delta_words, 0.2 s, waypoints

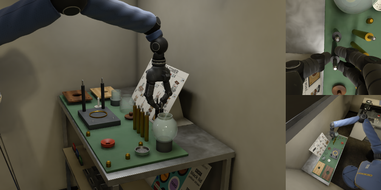R 71 483 1372, 0 100 0, -92 0 -40, 4, tips 0 -15 177, 15 12 178, -15 11 179. Base. Camera 643, 0 31 95, 100 -1 0

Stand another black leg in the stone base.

R up 23 tipaway 0 close 4t500510496i500494498m500491497
